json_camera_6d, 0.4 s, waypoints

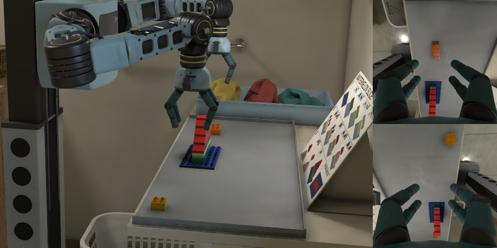R 13 -8 1461, -1 94 34, -99 -7 15, 57, tips 19 -36 131, 19 36 131, -19 36 131, -19 -36 131. L 95 -148 1988, -3 97 25, 99 6 -12, 59, tips 19 37 131, 19 -38 131, -19 -38 131, -19 37 131. Base. Camera 559, 3 -97 -26
{"right": {"position": [0.013, -0.008, 1.461], "rotation": [-0.160, 0.333, -0.929, -0.987, -0.068, 0.145], "gripper": 0.057, "thumb": [0.019, -0.036, 0.131], "index": [0.019, 0.036, 0.131], "middle": [-0.019, 0.036, 0.131], "ring": [-0.019, -0.036, 0.131]}, "left": {"position": [0.095, -0.148, 1.988], "rotation": [0.136, -0.249, 0.959, 0.990, 0.061, -0.124], "gripper": 0.059, "thumb": [0.019, 0.037, 0.131], "index": [0.019, -0.038, 0.131], "middle": [-0.019, -0.038, 0.131], "ring": [-0.019, 0.037, 0.131]}, "base": [0.000, 0.000, 0.000]}

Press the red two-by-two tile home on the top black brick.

{"done": true}
